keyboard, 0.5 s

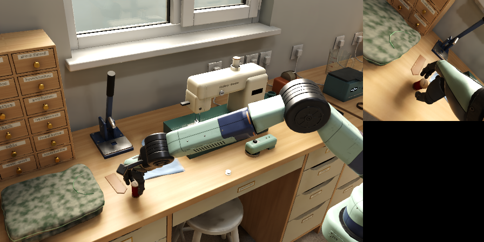R -126 731 771, 0 100 0, -63 0 78, 46, tips 15 16 124, 24 77 125, 6 77 125, -10 41 66, -22 39 60. Camera 771, 2 53 85, 100 -3 0

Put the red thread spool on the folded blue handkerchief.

> x18 thumb 0 8 0 index 0 -10 0 middle 0 -10 0
